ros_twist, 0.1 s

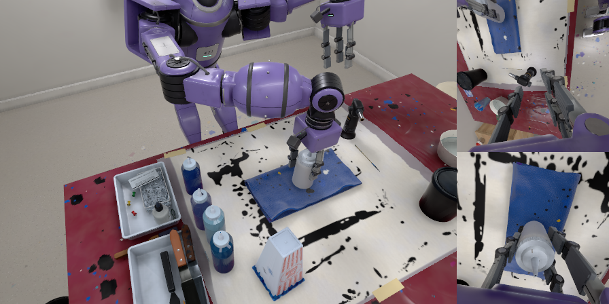R 683 64 88, 0 0 -100, -100 0 0, 52. L 482 290 261, 26 7 -96, -96 -13 -27, 44. Camera 1089 -334 708, -64 26 -72, 40 92 -3

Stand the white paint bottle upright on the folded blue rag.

right_twist: {linear: {x: 0.010, y: 0.011, z: -0.026}, angular: {x: 0.00, y: 0.00, z: 0.00}}
right_gripper: {position: 0.049}
left_twist: {linear: {x: 0.000, y: 0.000, z: 0.000}, angular: {x: 0.00, y: 0.00, z: 0.00}}
left_gripper: {position: 0.044}
